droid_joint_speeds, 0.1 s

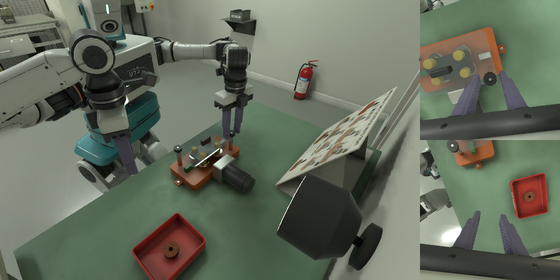R joints 123 62 -93 116 -64 107 8, 355 -274 209, -1 0 -100, 76 -65 0, 41. L joints 92 19 -78 84 -89 103 -138, 488 63 114, 0 -1 -100, 41 91 -1, 42. Torso joints 241. Base. Camera 692 -508 575, -35 69 -64, 89 45 -1

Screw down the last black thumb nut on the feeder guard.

[0.00, 0.00, 0.00, 0.00, 0.00, 0.00, 0.00, 0.68, 0.01, 0.00, -0.02, 0.00, -0.01, -0.01, 2.24, 0.67, 0.000, 0.000, 0.000, 0.00]
